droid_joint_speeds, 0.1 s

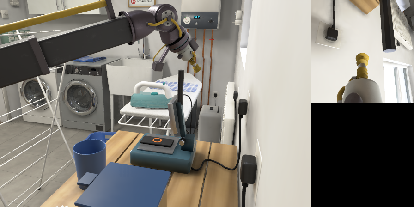R joints 47 104 185 187 0 -64 -15, 696 -698 319, 44 -47 -76, 57 81 -16, 40. Torso joints 655. Camera -76 -790 467, 91 26 -32, 28 -96 0

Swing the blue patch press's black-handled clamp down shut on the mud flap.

[0.00, -0.02, -0.003, -0.003, 0.00, 0.02, -0.01, 0.00, 0.000]
